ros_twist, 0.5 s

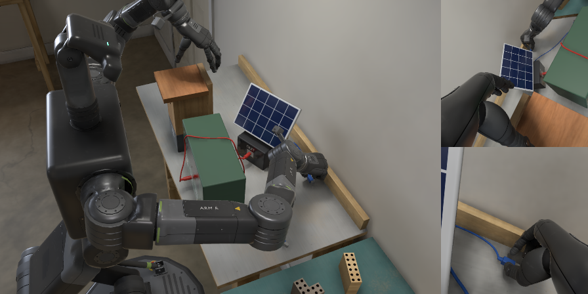R 625 16 36, 14 20 -97, 99 -3 14, 5, tips 16 32 124, 16 61 125, 6 44 73, -10 40 66, -21 39 59. L 330 294 330, -6 8 -99, -86 51 9, 96, tips 15 12 123, 21 -106 124, 4 -106 125, -13 -107 122, -28 -104 102. Base. Camera 94 -757 1049, 20 68 -71, 96 -29 0

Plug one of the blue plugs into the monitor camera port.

right_twist: {linear: {x: 0.001, y: -0.001, z: -0.030}, angular: {x: 0.00, y: 0.00, z: 0.00}}
right_gripper: {position: 0.009}
right_thumb: {thumb_x: -0.001, thumb_y: -0.014, thumb_z: 0.003}
right_index: {index_x: -0.001, index_y: 0.014, index_z: 0.003}
right_middle: {middle_x: 0.000, middle_y: 0.000, middle_z: 0.002}
right_ring: {ring_x: 0.000, ring_y: 0.000, ring_z: 0.003}
right_little: {little_x: -0.001, little_y: 0.000, little_z: 0.003}
left_twist: {linear: {x: 0.000, y: 0.000, z: 0.000}, angular: {x: 0.00, y: 0.00, z: 0.00}}
left_gripper: {position: 0.096}
left_thumb: {thumb_x: 0.000, thumb_y: 0.000, thumb_z: 0.000}
left_index: {index_x: 0.000, index_y: 0.000, index_z: 0.000}
left_middle: {middle_x: 0.000, middle_y: 0.000, middle_z: 0.000}
left_ring: {ring_x: 0.000, ring_y: 0.000, ring_z: 0.000}
left_little: {little_x: 0.000, little_y: 0.000, little_z: 0.000}
cmd_vel: {linear: {x: 0.000, y: 0.000}, angular: {z: 0.000}}
